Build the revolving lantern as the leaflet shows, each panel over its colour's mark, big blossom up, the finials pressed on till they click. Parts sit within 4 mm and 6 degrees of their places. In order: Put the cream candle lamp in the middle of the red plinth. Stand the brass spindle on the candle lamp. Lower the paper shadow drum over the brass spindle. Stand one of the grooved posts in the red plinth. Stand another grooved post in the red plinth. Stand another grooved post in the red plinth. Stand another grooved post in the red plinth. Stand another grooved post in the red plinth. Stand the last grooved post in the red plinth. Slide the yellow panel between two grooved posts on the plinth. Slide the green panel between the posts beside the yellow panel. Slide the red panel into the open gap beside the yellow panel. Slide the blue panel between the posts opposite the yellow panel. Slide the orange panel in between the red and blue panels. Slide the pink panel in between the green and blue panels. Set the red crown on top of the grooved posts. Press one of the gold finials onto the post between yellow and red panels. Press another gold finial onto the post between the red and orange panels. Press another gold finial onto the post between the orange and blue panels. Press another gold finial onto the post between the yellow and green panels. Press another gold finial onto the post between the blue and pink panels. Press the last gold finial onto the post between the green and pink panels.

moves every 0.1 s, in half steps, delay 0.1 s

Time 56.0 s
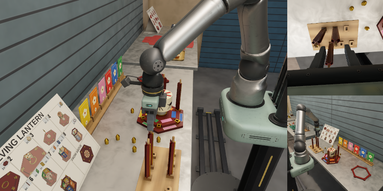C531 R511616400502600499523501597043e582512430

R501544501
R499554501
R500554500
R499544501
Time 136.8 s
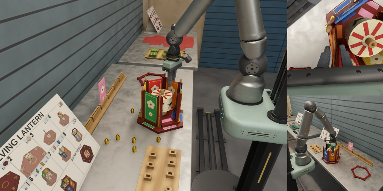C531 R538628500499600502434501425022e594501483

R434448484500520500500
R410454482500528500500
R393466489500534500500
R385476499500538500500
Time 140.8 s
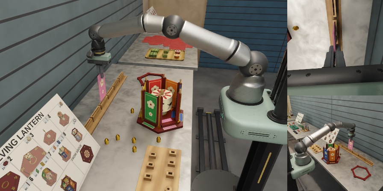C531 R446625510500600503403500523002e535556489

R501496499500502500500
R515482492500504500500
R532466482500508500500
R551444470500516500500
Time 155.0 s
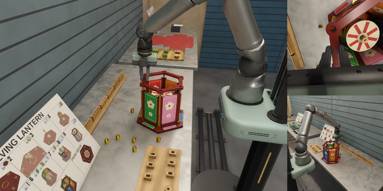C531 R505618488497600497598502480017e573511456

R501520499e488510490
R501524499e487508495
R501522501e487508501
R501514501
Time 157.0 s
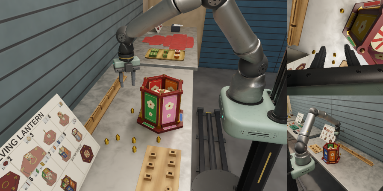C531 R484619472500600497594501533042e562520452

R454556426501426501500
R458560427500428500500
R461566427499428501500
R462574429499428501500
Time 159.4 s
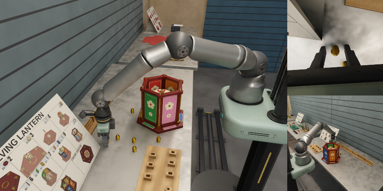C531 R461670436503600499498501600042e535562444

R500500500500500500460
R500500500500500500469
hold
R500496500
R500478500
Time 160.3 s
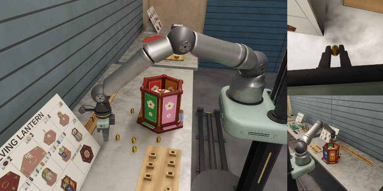C531 R462663436503600499498501600018e537557444

hold
hold
hold
R509486513
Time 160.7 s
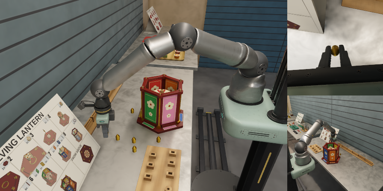C531 R462659436503600499498501600018e538554444

R518470529
R530450545
R540440556
R548430567
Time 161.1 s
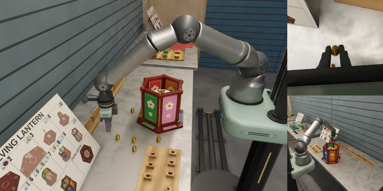C531 R465653442502600499498501600018e541546447

R550424573
R549424574
R550426573
R552430575
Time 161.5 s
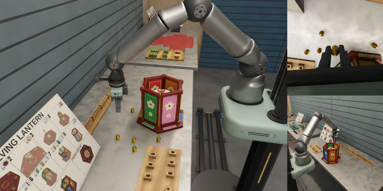C531 R476637457502600499498501600018e551529456

R553436576
R552440577
R550442579
R553448582
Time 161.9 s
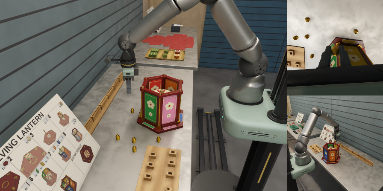C531 R488623474502600499498501600018e563516464

R556454582
R557468581e546474523
R553482573e536480519
R539494554
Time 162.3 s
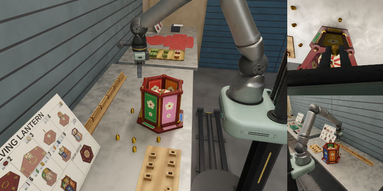C531 R500613492502600499498501600018e575509471

R525500537
R511504517
hold
R500500500
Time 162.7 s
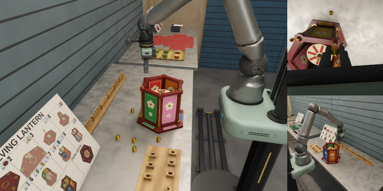C531 R506612501503600499498501600018e578507473

hold
R500502500
R499510499
R501520499
R500522500
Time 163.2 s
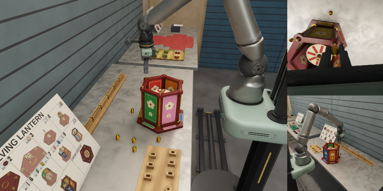C531 R506613501503600499498501600018e578507473

R500520500499500501500
R500518500
R500516500
R501518499
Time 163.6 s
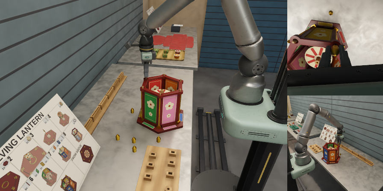C531 R506618501502600498498502600018e576508474

R501518499
R500512500
hold
hold
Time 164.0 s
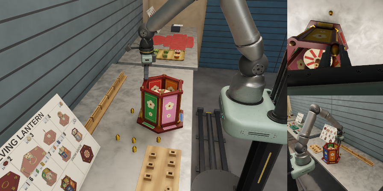C531 R506620501502600499498501600018e574509474

R501506499500500500518
hold
hold
hold
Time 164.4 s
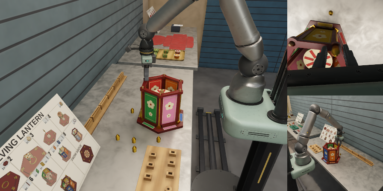C531 R506621500502600499498501600036e574509474

R500496500
R501476501
R501458499
R492454480
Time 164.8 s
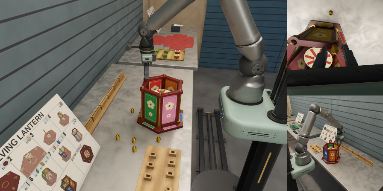C531 R507618500502600499498501600036e575509474

R477464456499500499506
R458486427
R446508408
R442528401
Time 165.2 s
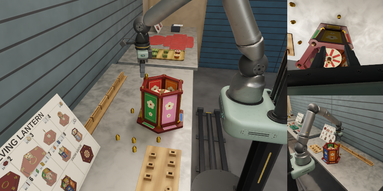C531 R500612489503600498498502600042e576508471

R445538404
R448550410
R449562414
R451576420e441554453
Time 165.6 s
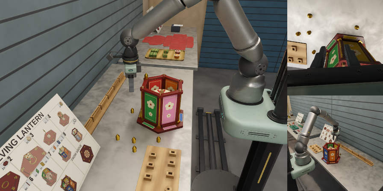C531 R488622468503600498498502600042e566515463

R455584424e443560452
R459590429501500501500e444564459
R462592435e446568465
R466590445e453568469
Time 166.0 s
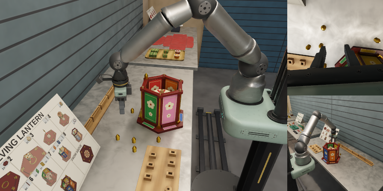C531 R478641452503600499498501600042e553528453

R473582452e462564473
R480562467e473548482
R488542481e482532489
R496520493e493514495
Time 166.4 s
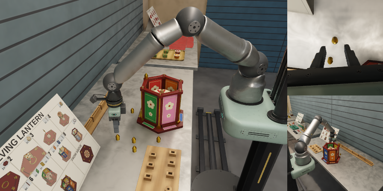C531 R473656442503600499498501600042e544542447

R499506499e499504499
hold
hold
R501518501
R503536503
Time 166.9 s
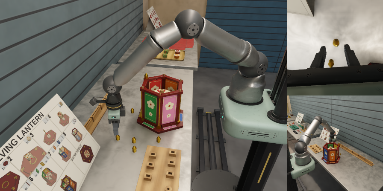C531 R473658442503600499498501600042e543544447

R504546504
R503544503
R504536502
R501524501
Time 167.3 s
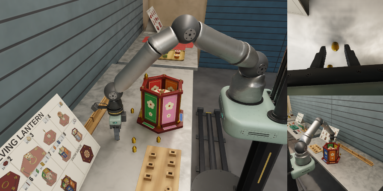C531 R473667443503600499498501600042e540549447

R501512501
R500504500
hold
R500500500500500500460
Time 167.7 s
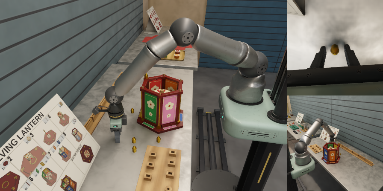C531 R473670443503600499498501600042e539551447

R500500500500500500460
R500500500500500500460
hold
R500496500
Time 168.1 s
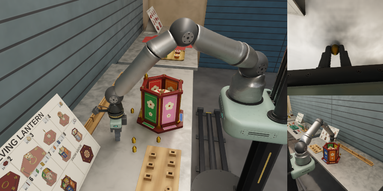C531 R473670443503600499498501600018e539551447

R501480499
R501460499
R503450497
R502452496
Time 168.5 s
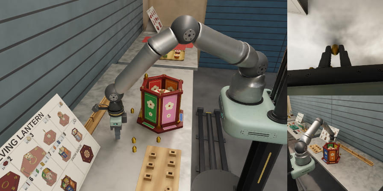C531 R474666443503600499498501600018e541548447

R501472499
hold
R500500500
hold
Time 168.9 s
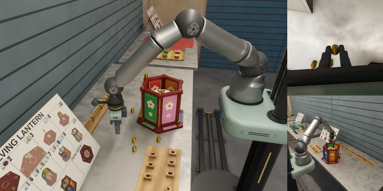C531 R474659442503600499498501600018e543544447

hold
hold
R504480513
R509458527
R518434543
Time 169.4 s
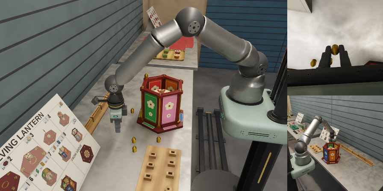C531 R475656444502600499498501600018e544542447

R526420555
R531412564
R536410570
R541412568
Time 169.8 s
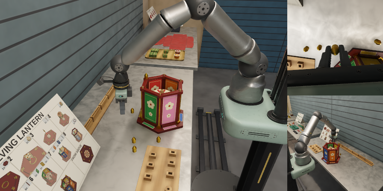C531 R480639456502600499498501600018e552529454

R544414569
R545420570
R548426573
R556434576
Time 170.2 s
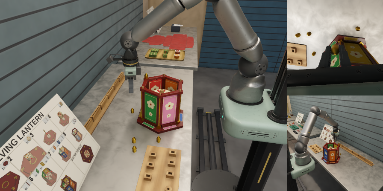C531 R490620472502600499498501600018e565516463

R566442578
R573454580
R578464580
R584482578
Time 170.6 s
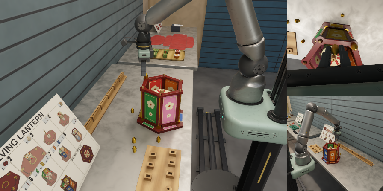C531 R505609489502600499498501600018e580506470

R587500572
R581516565
R570526556
R550526543
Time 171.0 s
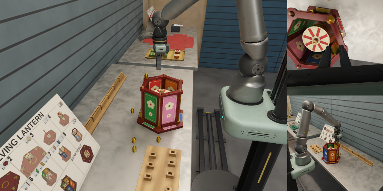C531 R524609504502600499498501600018e592501475

R533518530
R516510515
hold
hold
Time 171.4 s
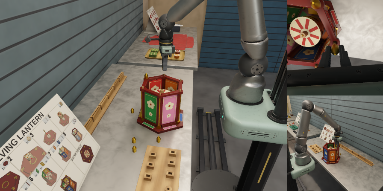C531 R530613510503600499498501600018e594501477

hold
R501510499
R501520499499498499500
R499520499
R499516499
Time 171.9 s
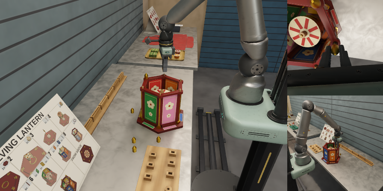C531 R530615509503600498498502600018e592501477

R501514501
R501514501
R501516501e486504494
R500520500e483506494
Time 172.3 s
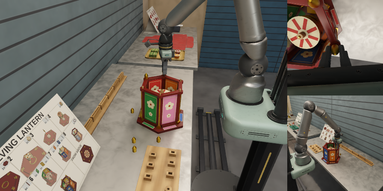C531 R530618509503600498497502600018e590502477

R499514499
hold
hold
R500506500501500499518
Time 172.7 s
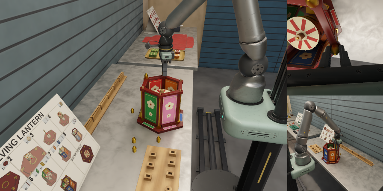C531 R530620510503600498497502600018e588503476

hold
hold
hold
R500496500
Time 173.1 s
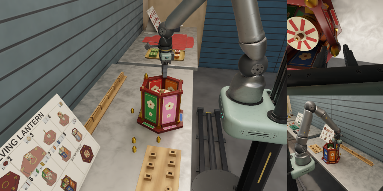C531 R530621510504600499497501600036e588503476

R499478499
R499458499
R491442502497492500500
R481434509496482498496
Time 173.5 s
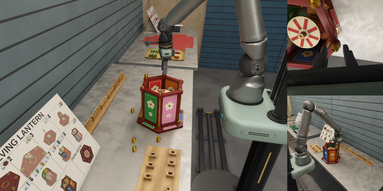C531 R529615509503600499497501600036e591502476

R462426515493466495500
R444424519490448495500
R423446522487436495500
R411478521486432497500
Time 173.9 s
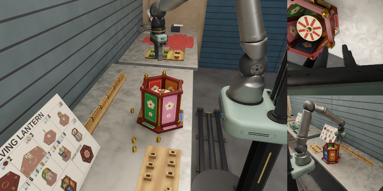C531 R519599513507600495466507594032e591502477

R416526512485430498500
R431564501483428499500
R444582495482428501500
R454588491481430503500
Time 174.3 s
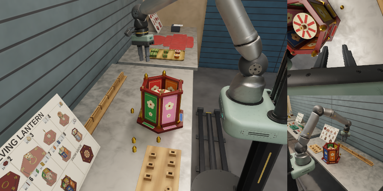C531 R502606515514598488423518562032e573511484

R462590486480430505500
R468590483478430506500
R473592479477432507500
R476594476476432509500
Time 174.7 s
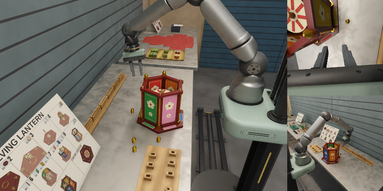C531 R494626511519596481403521511032e559524493

R474598472475432512500e450570532
R475602469475436512500
R476594462477446510500
R476582459481456509500
